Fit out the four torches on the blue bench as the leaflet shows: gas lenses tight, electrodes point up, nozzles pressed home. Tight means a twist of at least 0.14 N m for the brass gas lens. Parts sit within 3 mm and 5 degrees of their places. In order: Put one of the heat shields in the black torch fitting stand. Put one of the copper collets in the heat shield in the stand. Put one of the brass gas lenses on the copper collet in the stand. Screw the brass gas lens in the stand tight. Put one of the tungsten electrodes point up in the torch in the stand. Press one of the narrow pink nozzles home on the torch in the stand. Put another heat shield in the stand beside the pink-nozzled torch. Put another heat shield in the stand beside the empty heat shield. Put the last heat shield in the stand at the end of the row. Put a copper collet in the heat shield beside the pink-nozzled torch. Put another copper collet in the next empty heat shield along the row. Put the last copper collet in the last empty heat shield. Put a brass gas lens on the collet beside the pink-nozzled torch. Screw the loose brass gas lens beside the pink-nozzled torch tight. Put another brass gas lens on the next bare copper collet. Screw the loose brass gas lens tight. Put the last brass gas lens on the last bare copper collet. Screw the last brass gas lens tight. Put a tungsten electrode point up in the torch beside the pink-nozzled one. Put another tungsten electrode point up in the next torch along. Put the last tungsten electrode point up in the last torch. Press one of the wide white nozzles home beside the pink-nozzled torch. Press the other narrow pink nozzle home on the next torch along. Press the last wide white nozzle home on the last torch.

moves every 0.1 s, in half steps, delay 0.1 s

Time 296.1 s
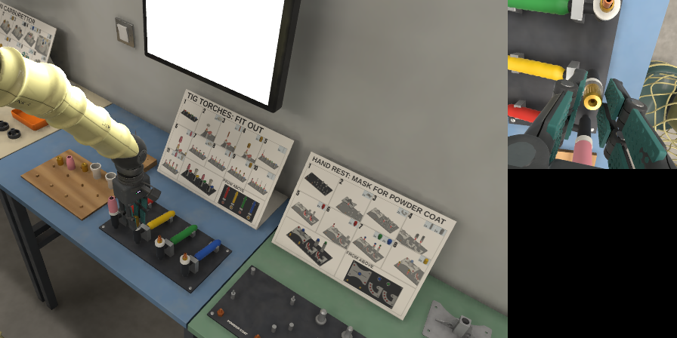C540 R440728456499600500435500424024e404579386

R500498500500440500500
R498500501500440500500
R498500501500440500500
R500500500500440500500
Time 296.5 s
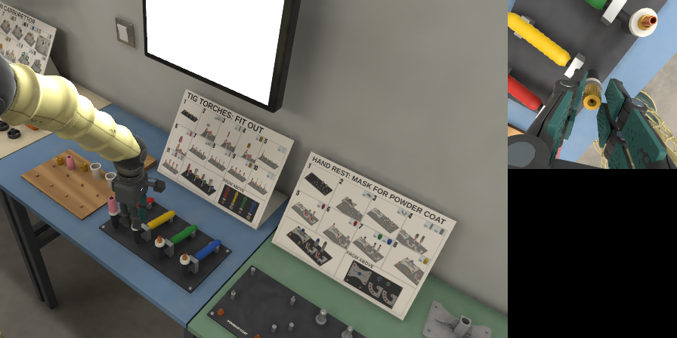C540 R440728456499600500477500403024e412583378

R500500500498440501500
R500500500498440501500
R499500503500440500500
R498500501500442500500
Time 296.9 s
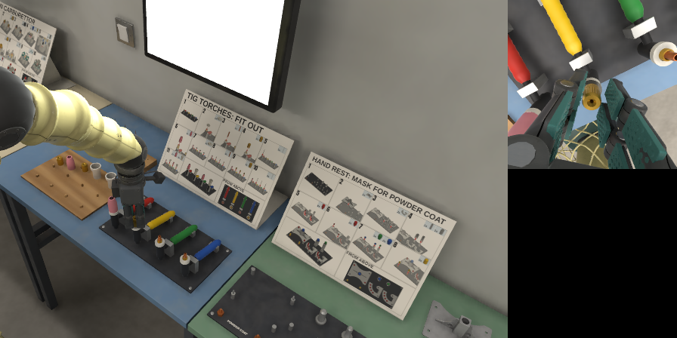C540 R440728456499600499523499403024e420588371

R498500501500442500500
R500500500500442500500
R498500501500460500500
hold
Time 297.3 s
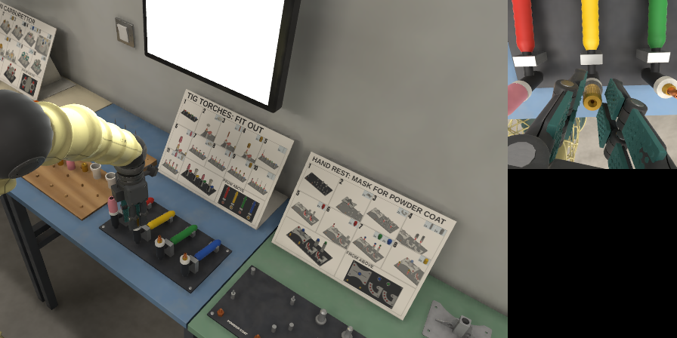C540 R440728456500600499564499423024e427594365

hold
hold
hold
hold
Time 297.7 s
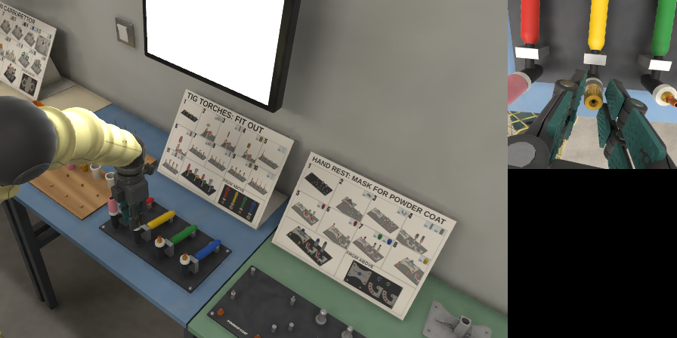C540 R440728456500600499569499427024e428594364

hold
R500498500500500500476
R500500500
hold
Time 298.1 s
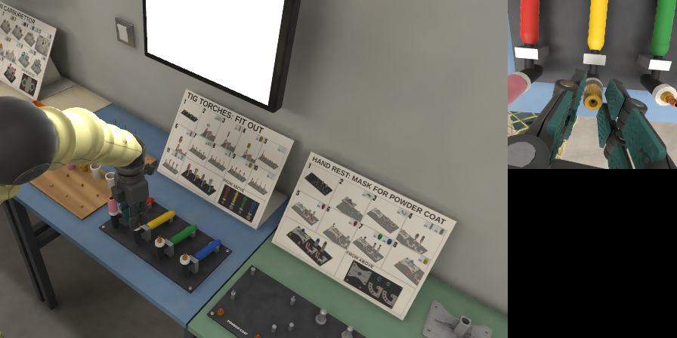C540 R440728456500600499568499427023e428595364

hold
hold
hold
R500500500
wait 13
R498500501500510500500
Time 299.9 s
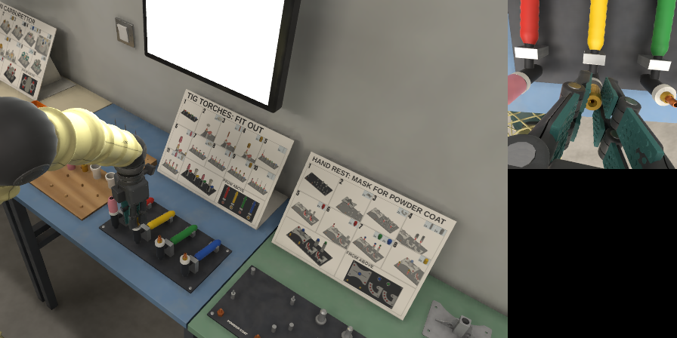C540 R440728456500600499568499427014e428595364

R498500501500536500500
R498500501500560500500
R498500501500568500500
R498498501500566500500
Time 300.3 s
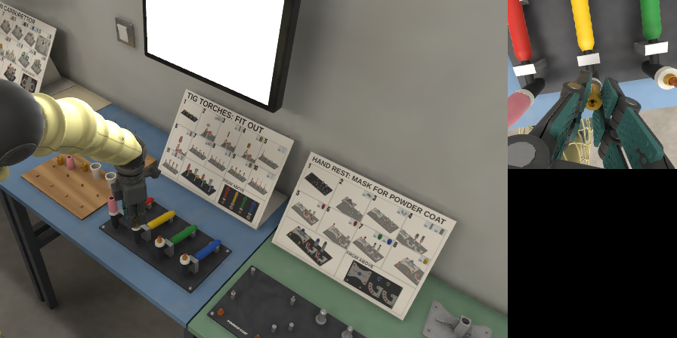C540 R440728456500600499542500409014e423590369

R498498501500564500500
R498498501500564500500
R498498501500566500500
R498498501500566500500
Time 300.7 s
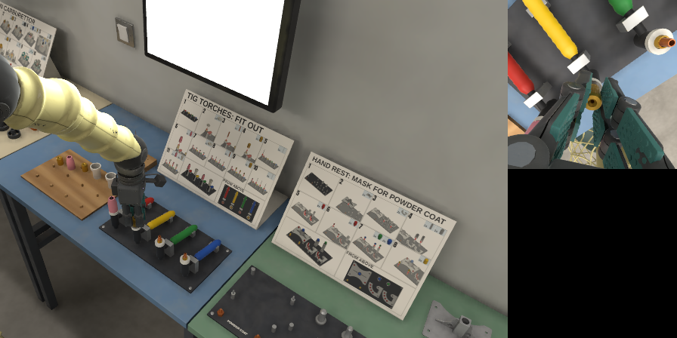C540 R440728456499600500494500400014e413584378

R498498501500566500500
R498498501500566500500
R498498501498566501500
R498498501498568501500
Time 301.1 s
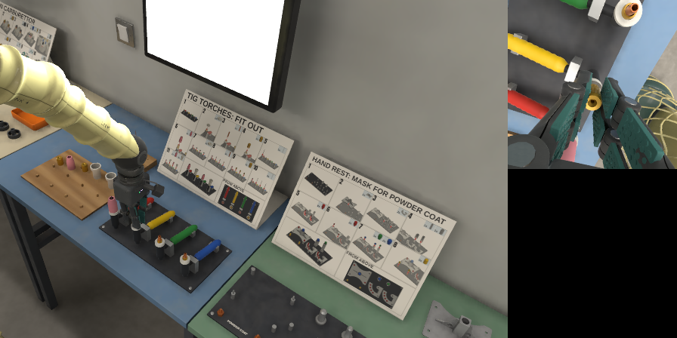C540 R440728456499600500446500416014e402579388

R498498501500568500500
R498498501500568500500
R498498501498568501500
R498498501498568501500
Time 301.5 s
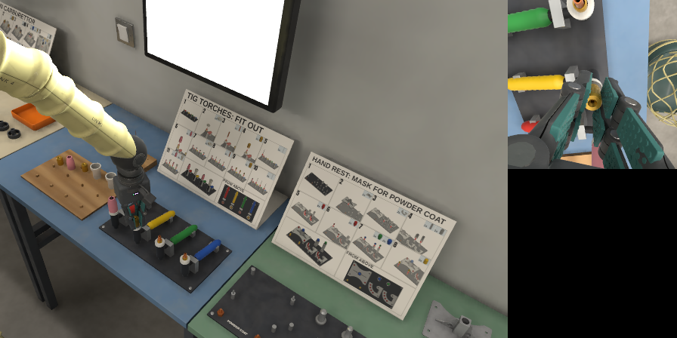C540 R440728456499600501411500455014e392576399

R498498501498568501500
R498498501498568501500
R498498501498566501500
R498498501498566501500
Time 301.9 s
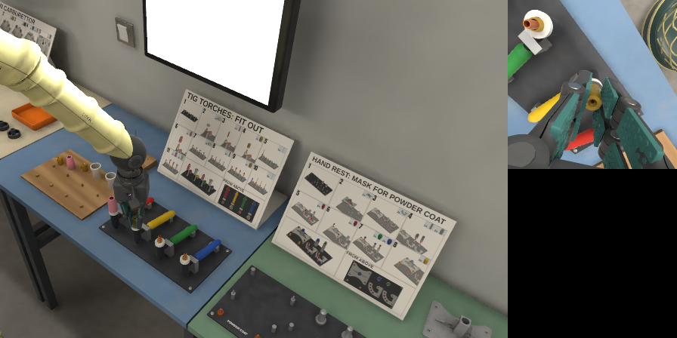C540 R440728456499600501400499506014e382576410

R498498501498566501500
R498498501497566499500
R498498501498564501500
R498498501498562501500
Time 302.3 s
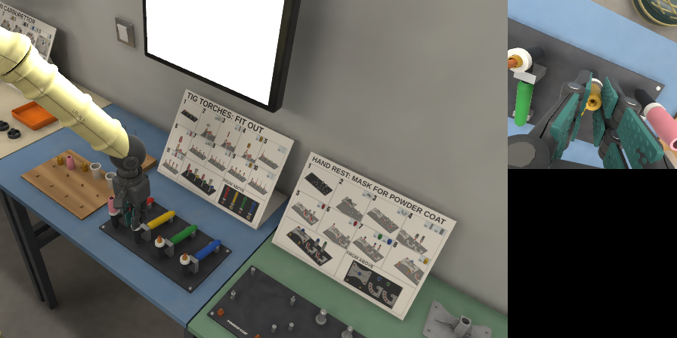C540 R440728456500600501416499554014e372577421

R498498501498542501500
hold
R498498501500502500500
hold
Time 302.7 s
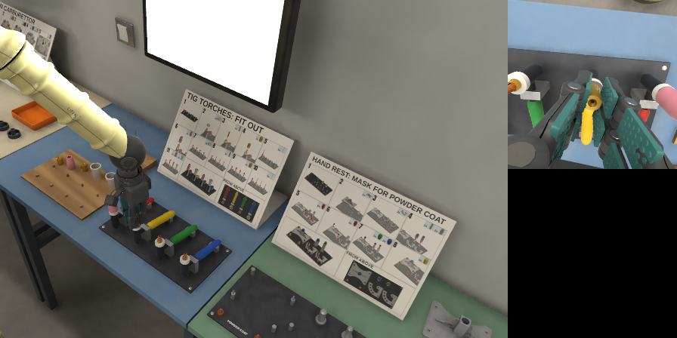C540 R440728456500600501432499573014e366579429

R498500501500500500514
R498500501500500500510
hold
hold
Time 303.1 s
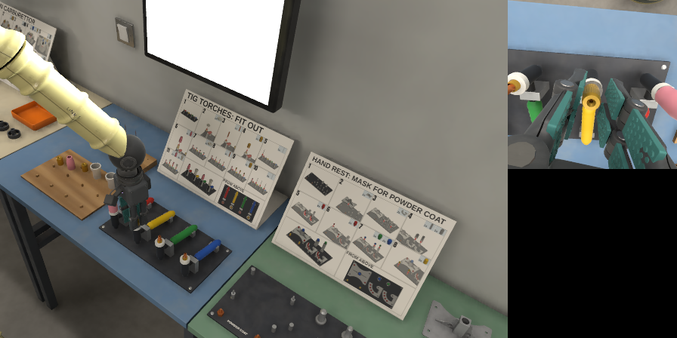C540 R440728456500600501432499574024e366579429

hold
hold
R500498500
hold
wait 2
